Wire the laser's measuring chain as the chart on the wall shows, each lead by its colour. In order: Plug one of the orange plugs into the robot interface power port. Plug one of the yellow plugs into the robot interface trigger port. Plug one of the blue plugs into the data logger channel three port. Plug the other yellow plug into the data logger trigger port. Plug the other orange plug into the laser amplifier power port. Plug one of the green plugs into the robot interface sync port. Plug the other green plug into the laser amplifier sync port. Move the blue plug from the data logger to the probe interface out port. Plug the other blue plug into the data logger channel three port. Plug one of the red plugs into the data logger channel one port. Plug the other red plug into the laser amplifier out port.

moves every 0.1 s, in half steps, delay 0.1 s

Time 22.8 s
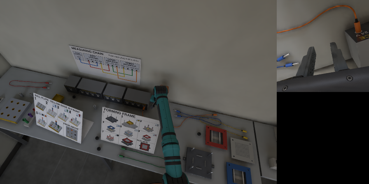C555 R538785407499600503408498539030

R661500458498528499500
R658506461500528497497
R659514464497528498500
R655524466497528498500
R644546471497526498500
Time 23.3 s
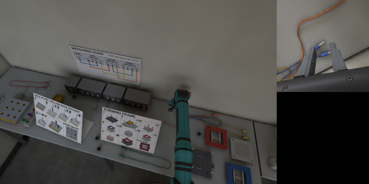C555 R576784397499600502420498560027

R624564476498522499500
R583570484498516499500
R545564493
R516540499
hold
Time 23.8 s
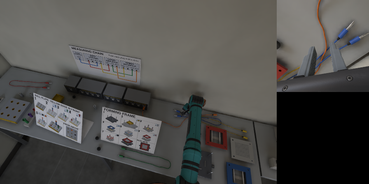C555 R599797393499600500430499571027

R498504499
hold
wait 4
R497498498
hold
hold
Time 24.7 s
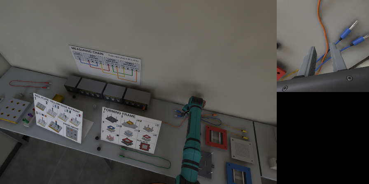C555 R600800393500600500430500571027

hold
R494522501500500500497
R493548503
R494566505
R495566504
R497556500
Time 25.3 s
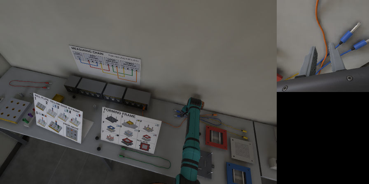C555 R599806394500600500430500571024

R497546498
R498538499
R500532497
R498520499
hold
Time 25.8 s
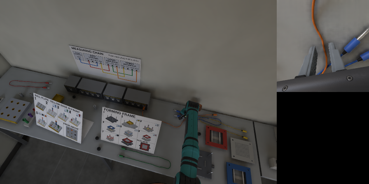C555 R599817394500600500430500571024

hold
hold
R500498497500500500475
hold
hold
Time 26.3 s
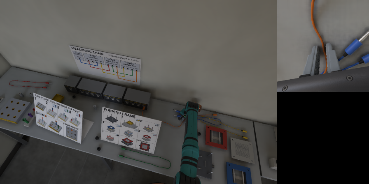C555 R599819394500600500430500571004

hold
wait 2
R495472504501504498500
R490450510501512498500
R480446525500526500500
R472462539500538500500
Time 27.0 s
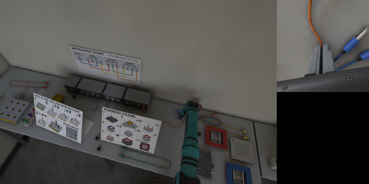C555 R598815395500600500432500573002

R464482550500548500500
R457492553500552500500
R444500551500552500500
R433506545500548500500
R424512534500538500500
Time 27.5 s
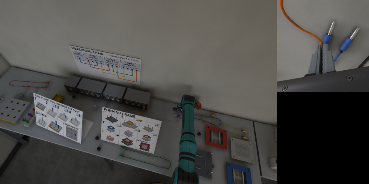C555 R591811405500600500460500592002

R420516519500528500500
R420518509502520501500
R420520502502514501500
R427520502502510501500
R436516500500508500500
